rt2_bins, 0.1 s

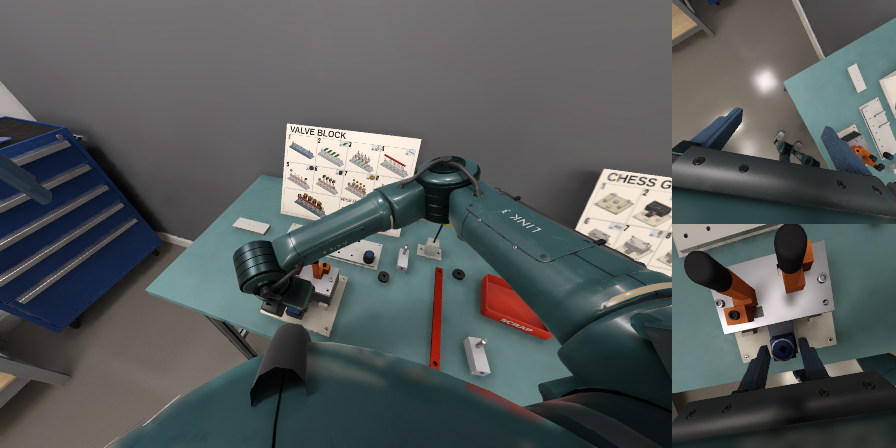R 353 37 926, 21 -12 -97, -47 -88 0, 40. L 403 400 1209, 24 8 -97, 34 -94 0, 110. Base. Head -10 45. Camera 109 -14 1398, 70 -12 -71, -17 -98 0

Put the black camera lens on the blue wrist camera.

0 130 124 140 130 129 126 161 128 128 128 128 128 128 0 128 128 128 128 128
